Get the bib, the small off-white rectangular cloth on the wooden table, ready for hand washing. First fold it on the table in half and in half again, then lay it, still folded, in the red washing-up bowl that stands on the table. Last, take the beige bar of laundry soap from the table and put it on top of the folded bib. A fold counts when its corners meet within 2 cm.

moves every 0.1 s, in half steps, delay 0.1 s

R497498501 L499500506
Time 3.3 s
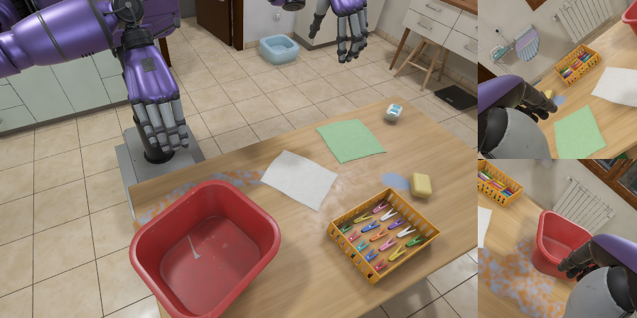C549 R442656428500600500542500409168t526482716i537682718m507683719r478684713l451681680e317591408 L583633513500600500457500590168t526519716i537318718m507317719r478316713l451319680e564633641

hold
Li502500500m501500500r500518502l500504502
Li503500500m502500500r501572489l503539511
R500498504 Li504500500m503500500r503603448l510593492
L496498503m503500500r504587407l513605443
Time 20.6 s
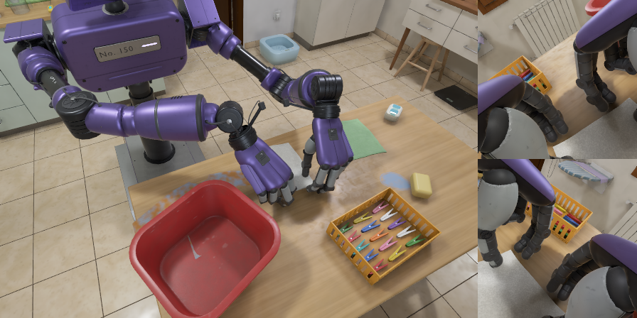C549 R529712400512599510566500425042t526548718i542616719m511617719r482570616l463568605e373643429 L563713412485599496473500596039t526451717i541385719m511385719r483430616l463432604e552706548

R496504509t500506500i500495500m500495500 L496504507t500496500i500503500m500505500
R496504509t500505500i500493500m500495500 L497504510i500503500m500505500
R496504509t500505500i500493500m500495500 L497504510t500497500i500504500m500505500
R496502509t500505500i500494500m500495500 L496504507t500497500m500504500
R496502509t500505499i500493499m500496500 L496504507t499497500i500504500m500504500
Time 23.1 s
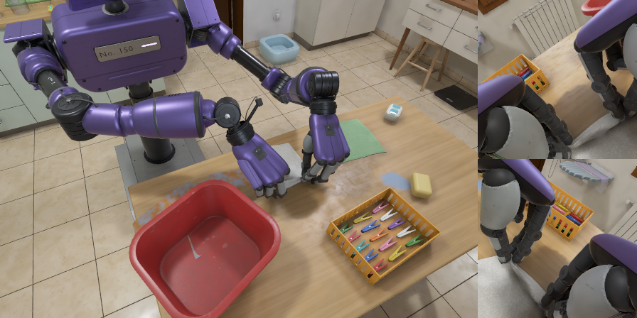C549 R527712405512599511566500425000t525572718i541584718m510595719r483570608l463570597e371643427 L561712417485599496473499596000t526431719i542410720m510408720r483429608l463430598e552707552

Ri496487494r500501495l500501496 Lr499499495l500499496
R496500505r500501495l500501496 L500502504r499499495l500499496
R495484511r499501495l500501496 L497486512500498500500r499499495l500499496
R491466518498500499500r499502496l500501497 L493468519l500499496
R489450523496500500500l500502498 L490450524496500498500r500498497l500499497
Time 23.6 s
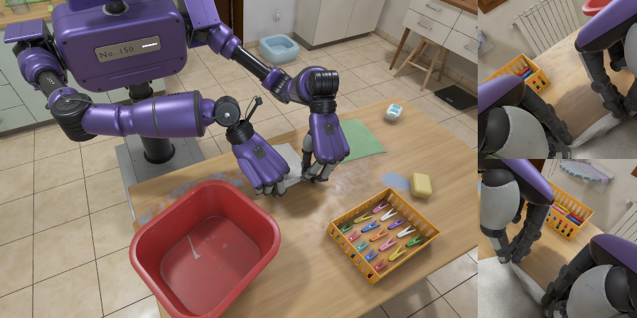C549 R526711406512599511566500425000t524572718i541584718m510595719r483572600l462571591e371643426 L561711418485599496472499596000t526431719i542410720m510408720r483428601l462428591e553707552

R487448531494500499500r500503498 L490446531495500497500r500498498
R484456541491500500500l500501499e497482501 L487454540492500498500r500497499
R479464552487500498500r499503499e495478497 L482464551488502497500r499497499
R476472564484498497500e491480496 L478470563484502497500r499498499
R475480570481498498500 L476478568482502496500
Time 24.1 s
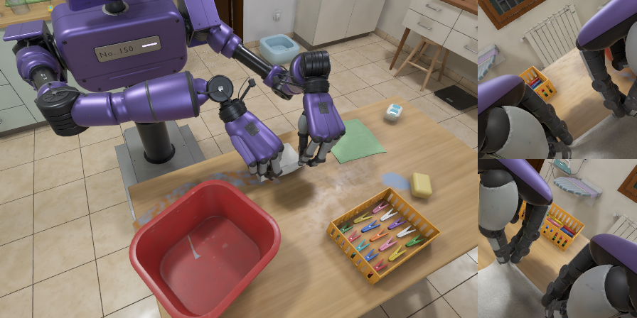C549 R522698416517599500565489425000t524572718i541584718m510595720r482575598l461573589e366634423 L557699428489598486472511595000t526430719i542409720m510408720r482425598l461427589e555708560

R476492568480500499500 L480492568482502496500e501536585
R477506565480498499500 L480508564484502497500e499534589
R479516557482498500500 L482516556486502497500
R480518550484500501500e515538505 L480518550486502497500e471548559
R482524547486500502500e516552503 L483524548488502497500e458560546
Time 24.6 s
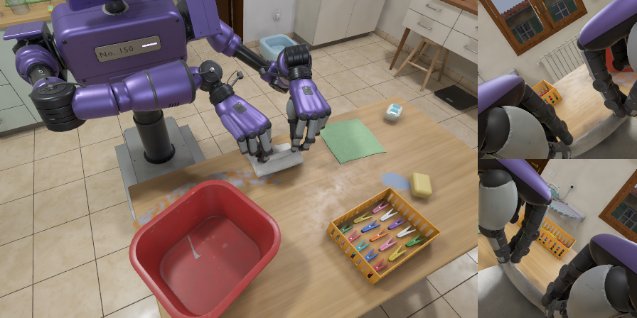C549 R516697432524595480563469429000t524572718i541584718m510595720r482576598l461573589e364629423 L552698444496594465474533591000t527430719i542409720m510408720r482425598l461427589e555719589

R483532545487500500500e515554505 L485532544490502497500e456556545
R486534538487500500500e513562504 L488534539492502498500
R488534534490500502500e510574503 L489532532495500497500m499518491
R490534526492500503500e509578504 L492532525496500498500
R492532521495500502500e506566505 L493530519498502499500
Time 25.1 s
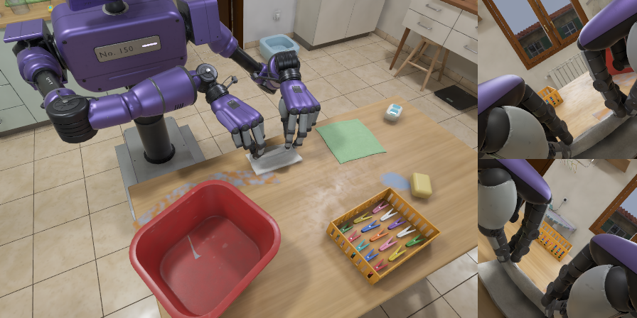C549 R513705441526591468562459434000t524572718i541584718m510595720r482576598l461573589e368643424 L548705453500588453475545586000t527430719i542409720m509408720r482425598l461427589e542734607

R495522515496500500500e503540504 L495520515498502499500
Re500520500 L498508508
Rt505532487i496489495m500484492r500500499
Rt505529489i497490496m500485493
Rt505532487i496488495m499484492 Lt503466487i496516494m500516492
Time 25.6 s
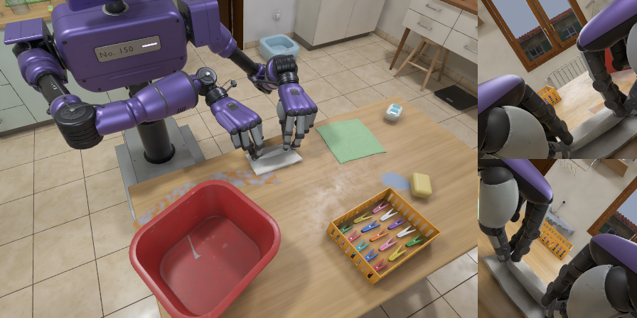C549 R512709443526590465562456435000t525573718i541585719m511595720r482576598l461573589e369651425 L548709455500588452476547585000t527430719i542409720m509408720r482425598l461427589e536739613

Rt505535485i496486494m498482491 Lt504463485i495518492m500518490
Rt505532487i496488495m499484492 Lt503466487i496516493m500516491
Rt505528489i497491496m500486493r500500501l501499501 Lt502471488i496513494m500514492r500500501l500500501
Rt503510495i500504500m500497497r500496505l501499503 Lt501488494i498501497m500502496r500504505l502503504
Rt501490499i500516501m500509499r500498509l501498508 Lt500508499i500483502m501489499r500502509l502505509
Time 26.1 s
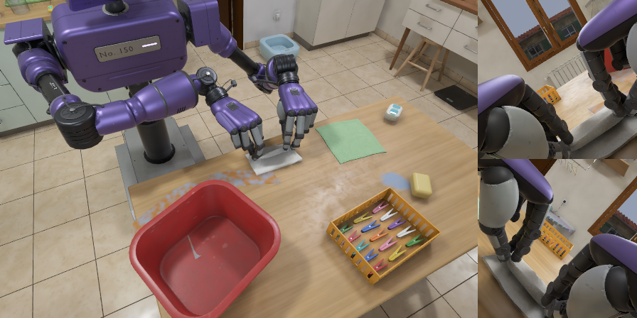C549 R512709443526590466562457435000t525573718i542585719m511596720r482575598l461573589e369650425 L548709456500588452476546585000t527430718i542409720m511407720r482425599l461427589e537738613

Rt501484500i501521502m500512500r500497510l501497509 Lt499515500i499486500m500485500r500503510l502504513
Rt500480502i503524503m500512501 Lt499518501i500485500m500485501
R498498504t500489501i500511500m500506501r500500503 Lt499511501i499495499m500492501r500500503l500499505
Rt500497500i499502499m500501500r500500504l501500503 Lt500503500i500498500m500498500r500500504l500499503
Rl501500503 Lt500499500i500501500m500501500
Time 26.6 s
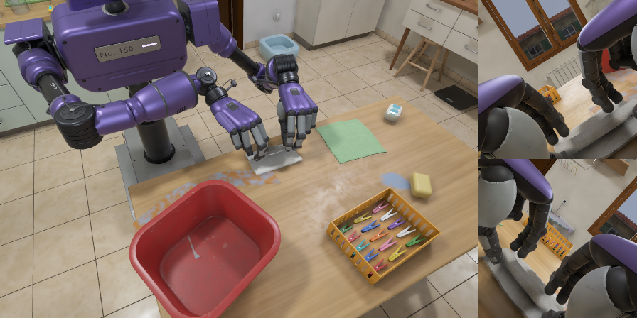C549 R512709443526590465562457435029t526555718i543610720m511609719r483572609l462569599e369650425 L548709456500588452476546585029t526446718i541391720m511390720r482428610l462432603e537738613

R497498510t500501500r500500504l501500503 L496496509r500500504
R491494522r500499503l501500503 L493494523r500501503l501500500
R487488531501500503500l501499502 L490488533503500499500
R483480534505500504500r500499502l501499502 L493482537504500500500
R482472523511500505500e494494495 L499472529512500503500
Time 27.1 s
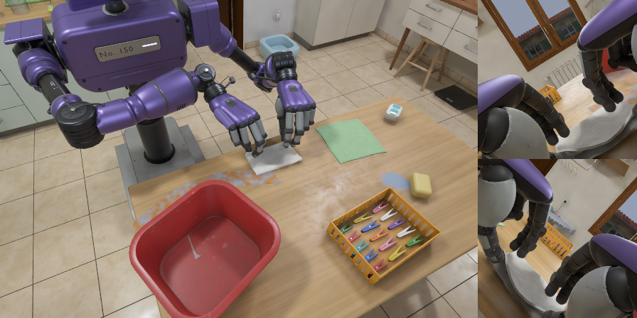C549 R510707448526591466563458434026t526556718i542608720m511608719r483571615l463569604e370651425 L547707461500588453476546586027t526445718i541392720m511391719r483430615l463431604e537738616

R484460506518502509500e484490488 L508458515521502508500
R485450490522502509500e477474482 L518448504525502508500
R485448486524500510500e470452479 L520446501527500509500e595390442
R486450487524498510500e469440481 L520448501525500508500e590376462
R488452488521500508500e472442484 L521450502519500507500e574380476
